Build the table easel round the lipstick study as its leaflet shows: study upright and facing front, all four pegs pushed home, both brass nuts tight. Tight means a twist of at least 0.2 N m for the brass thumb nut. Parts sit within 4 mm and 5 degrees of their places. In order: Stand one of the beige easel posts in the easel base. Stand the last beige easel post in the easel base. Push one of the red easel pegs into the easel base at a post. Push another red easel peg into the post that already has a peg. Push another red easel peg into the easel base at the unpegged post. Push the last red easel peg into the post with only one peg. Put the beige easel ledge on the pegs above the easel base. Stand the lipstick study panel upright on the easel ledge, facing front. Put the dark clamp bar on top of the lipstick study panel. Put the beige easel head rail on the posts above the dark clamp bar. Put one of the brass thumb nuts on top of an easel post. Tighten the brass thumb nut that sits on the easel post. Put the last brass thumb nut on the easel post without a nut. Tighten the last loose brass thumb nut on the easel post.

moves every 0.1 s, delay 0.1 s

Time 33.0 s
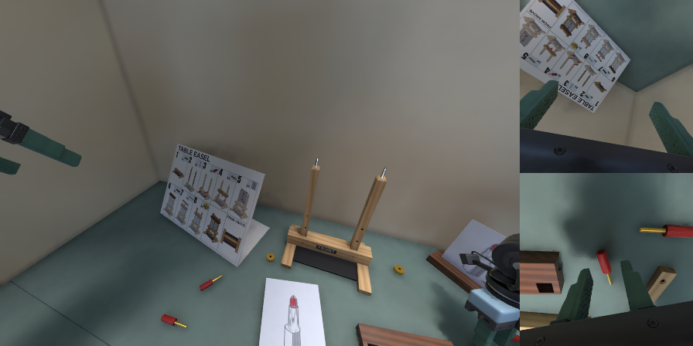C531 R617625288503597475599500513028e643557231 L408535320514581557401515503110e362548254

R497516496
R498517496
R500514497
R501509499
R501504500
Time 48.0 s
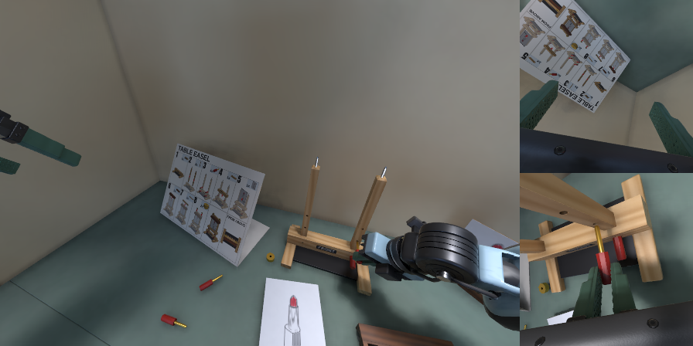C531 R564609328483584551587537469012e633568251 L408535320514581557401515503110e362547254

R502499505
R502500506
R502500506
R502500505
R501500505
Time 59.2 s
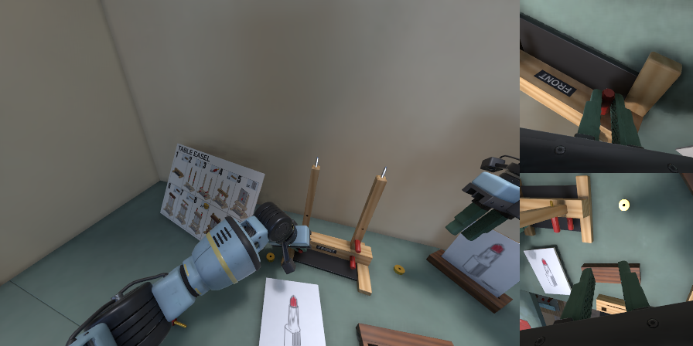C531 R604576319468595502594532490029e638552249 L531624346546584528413537532013e445591284

hold
hold
hold
L498497499
L493490496
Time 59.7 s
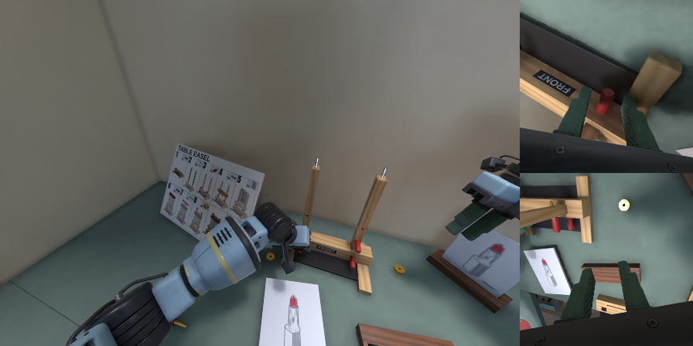C531 R604576319468595502594532490029e638552249 L531624346546584528413537532038e445591284

L486485492501502501500
L478484487502505502500
L469486483503509503500
L461488481505513505500
L455491479506516506500
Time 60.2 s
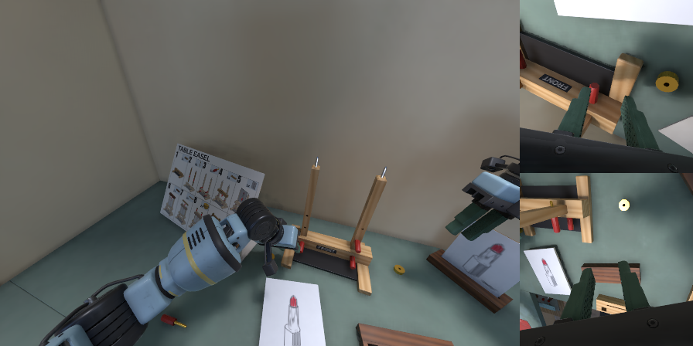C531 R604576319468595502594532490029e638552249 L517616338546585527416531545038e429592284

L451496479506519506500
L448499479506521506500
L446501478506522506500e446493486
L446503478505523506500
L446504480504524506500
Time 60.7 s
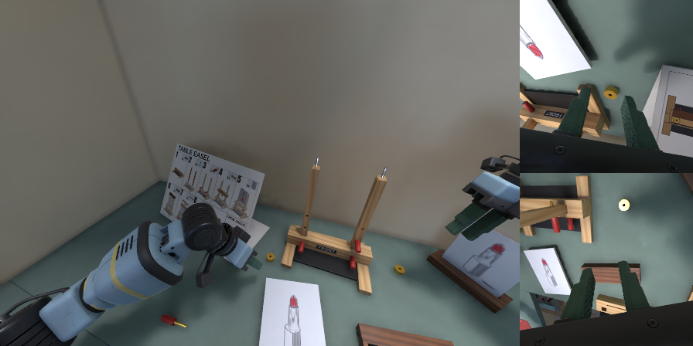C531 R604576319468595502594532490029e638552249 L488615326545587520438515577038e401590276

L447503481504524506500
L448502481504525505500
L449501480503525504500
L450503480503526504500
L452504480503527503500
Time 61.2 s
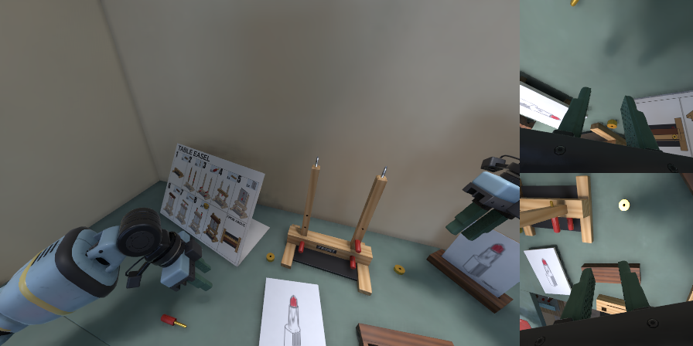C531 R604576319468595502594532490029e638552249 L463616316544590507474505596038e383585266

L455505479502527501500
L461506479502525501500
L469508480502522501500
L478510483501517500500
L487512489500511500500
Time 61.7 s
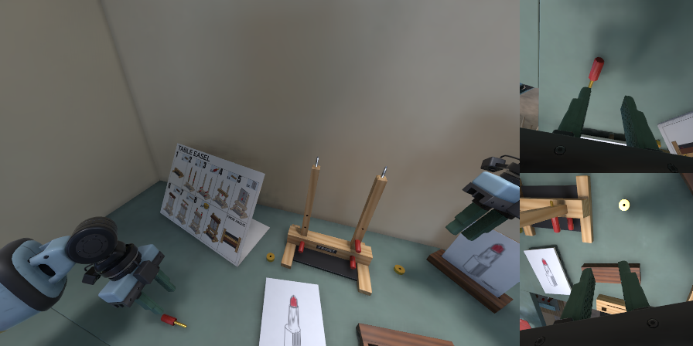C531 R604576319468595502594532490029e638552249 L441620304541591491523500597038e368577251

L494510494500506500500
L498506497500503500500
hold
hold
L501506499500499500490
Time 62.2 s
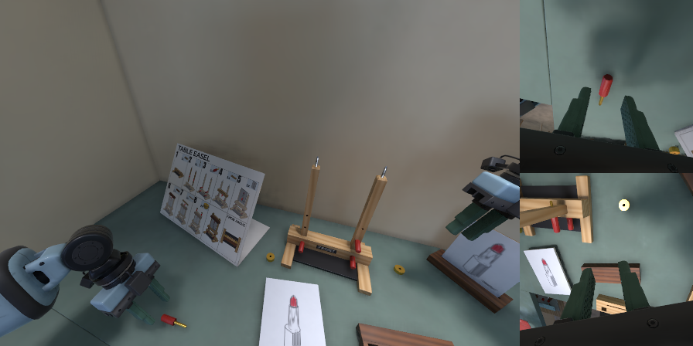C531 R604576319468595502594532490029e638552249 L439623303541591488528500596038e367578250

L503512498
L505516498
L506516499
L506514498
L504511498
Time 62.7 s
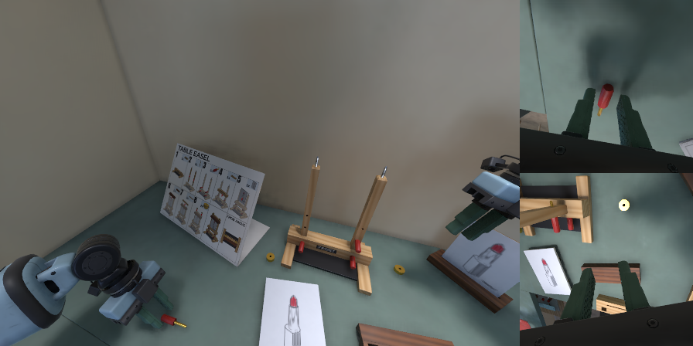C531 R604576319468595502594532490029e638552249 L441631302541591488528500596028e369581250

L502506499
hold
hold
L500500500500500500472
hold
hold
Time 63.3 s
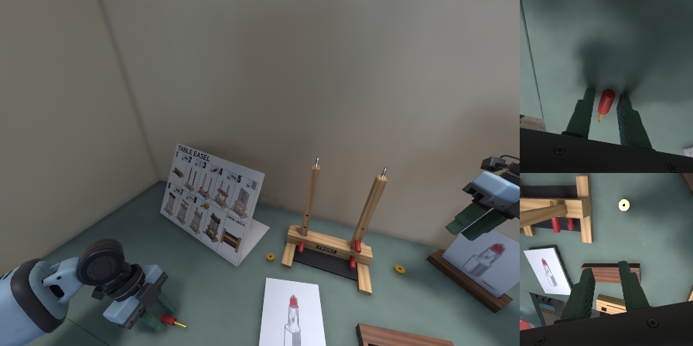C531 R604576319468595502594532490029e638552249 L442632301541591488528500596014e369582250

hold
hold
hold
L502495500500499500500
L504487501500498500500e499494504
L511481504498495499500e502494509
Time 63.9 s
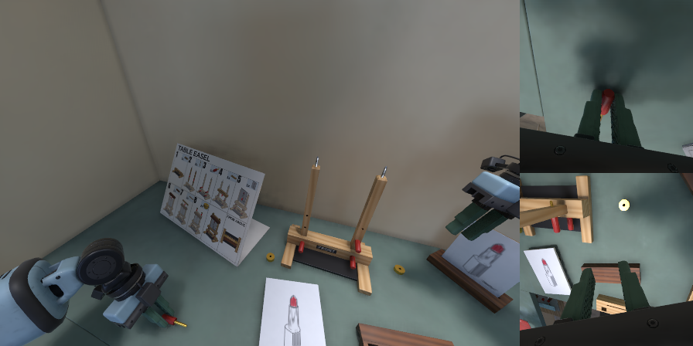C531 R604576319468595502594532490029e638552249 L443630302541591489526500596013e369581250

L521478508496491498500
L531478513495486497500
L539480518494481496500
L544483520493478495500
L547485520493476495500
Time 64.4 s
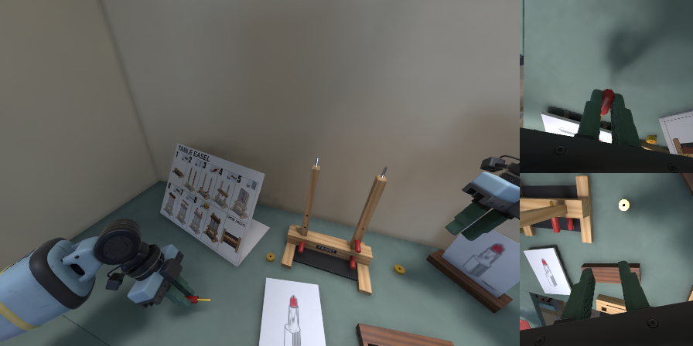C531 R604576319468595502594532490029e638552249 L461619309549587493497510599013e378584261

L549487518493475496500
L549489516493475497500
L548491517493475497500
L548492517493475497500
L548494517493475497500
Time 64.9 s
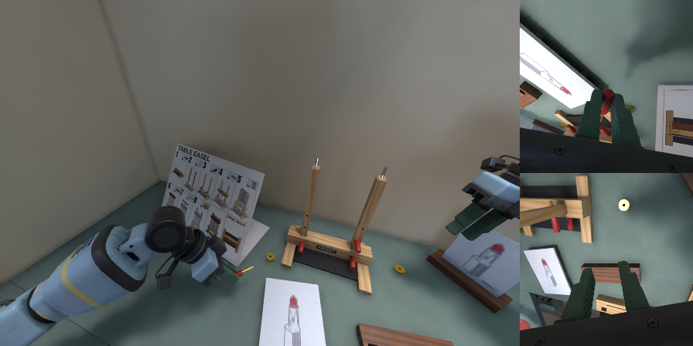C531 R604576319468595502594532490029e638552249 L488613319555584506453524585013e397589274

L549495517493475498500
L550496518494475498500
L550496519495475498500
L547495519495476499500
L542495519495478499500e546493513
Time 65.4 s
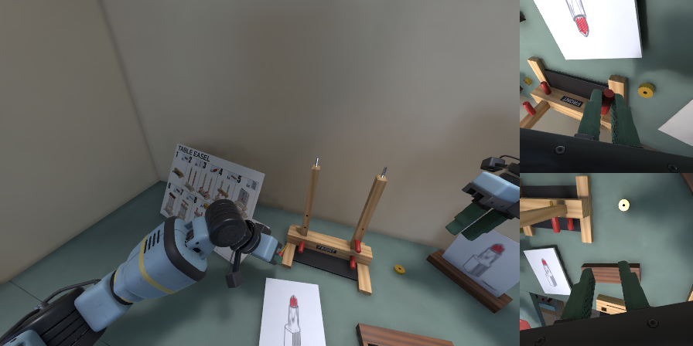C531 R604576319468595502594532490029e638552249 L512611328552583520424534555013e417591282

L535496518497482499500e538491510
L525497517498487499500
L516498515499492500500
L510499513
L505499509500499500500
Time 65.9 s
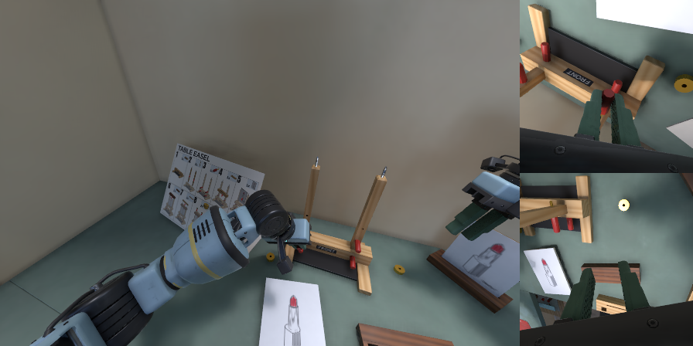C531 R604576319468595502594532490029e638552249 L528609338546584528413537532013e438586287

L501500505
L500500501
hold
hold
L500501500
L501502501
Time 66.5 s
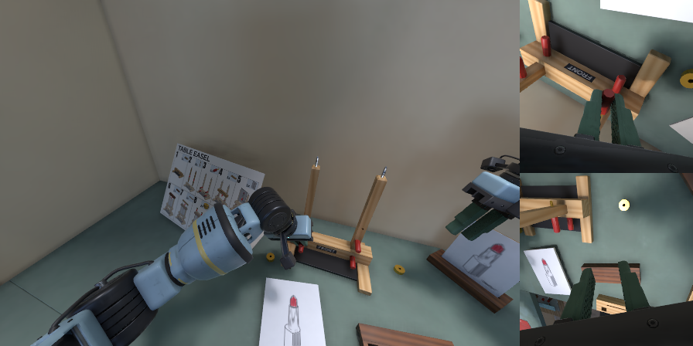C531 R604576319468595502594532490029e638552249 L528608339546584529413537532013e439586288

L502502502
L503501504
L502500505
L501500505
L502500506
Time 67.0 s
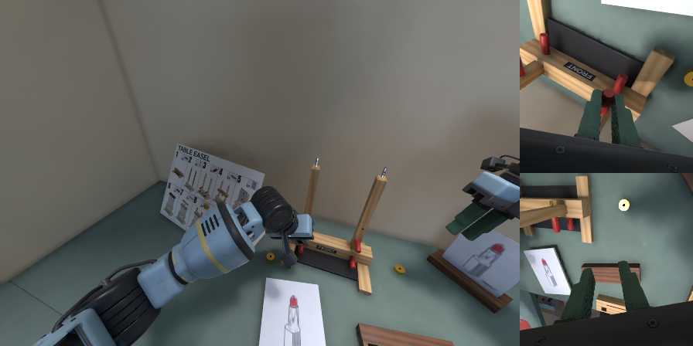C531 R604576319468595502594532490029e638552249 L529609341546584528413537532013e441585288

L502500506
L502500506
L502500506
L502500505
L502500505
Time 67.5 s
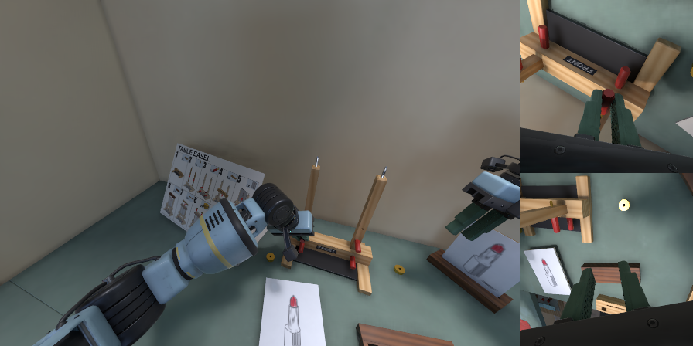C531 R604576319468595502594532490029e638552249 L531609344546584528413537532013e443584289

L502500506
L502500506
L501500505
L502501505
L502500506
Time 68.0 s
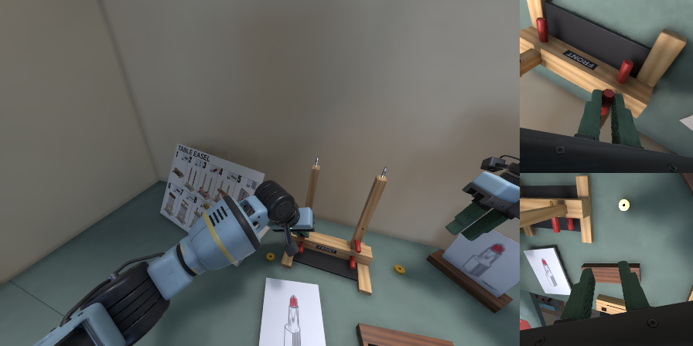C531 R604576319468595502594532490029e638552249 L532609348546584528413537532013e445582289

L502500506
hold
L500500500
hold
L500501501
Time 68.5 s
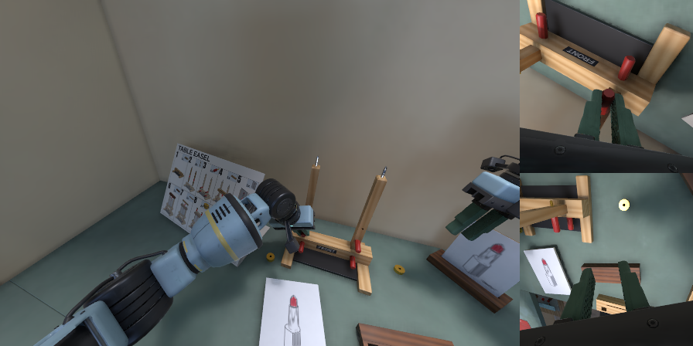C531 R604576319468595502594532490029e638552249 L532609348546584528413537532013e446582289

hold
hold
hold
R500500500500500500540 L500501501500500500517
R500500500500500500540
R500500500500500500540
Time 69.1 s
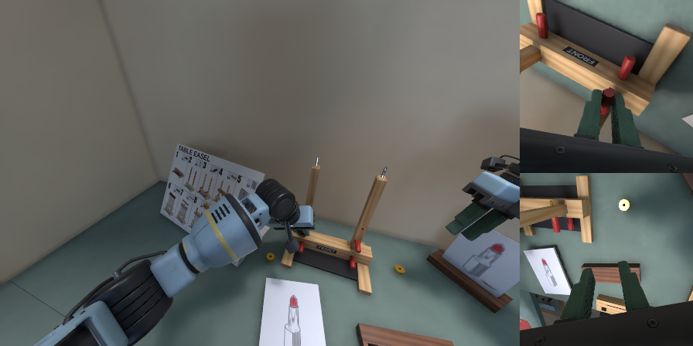C531 R604576319468595502594532490041e638552249 L532609349546584528413537532027e446582289

R500500500500500500540
R500500500500500500537
hold
hold
hold
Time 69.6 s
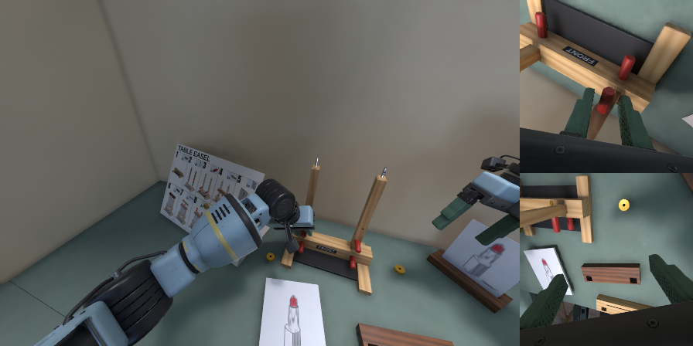C531 R604576319468595502594532490099e638552249 L532609349546584528413537532030e446582289

R499500499 L500499500
R493500494499495496500 L495493497
R486500486498490491500 L488486494
R478499480496485488500 L478481491501500500500
R474498475495481486500e495493512 L469479488502500500500
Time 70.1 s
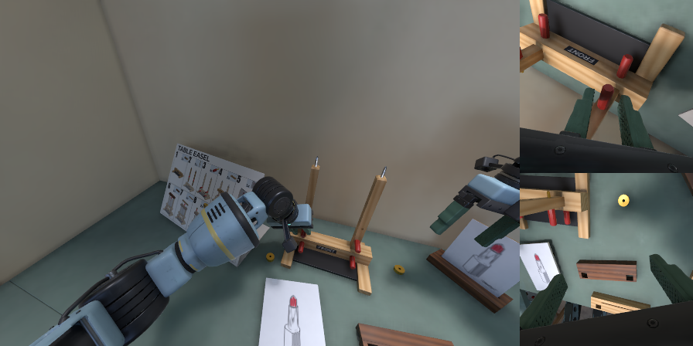C531 R601576316475597498597525496099e637552249 L529606347546584528413537532030e443582289

R475499473494479485500e495486512 L459481487504500500500
R476501473493479485500e494482513 L451483487505499501500
R475504472492479485500e492476515 L444484487505499502500
R474507471491478484500e489472518 L440485487506500502500
R474510471490478485500e485473522 L436486489507501503500e469500490
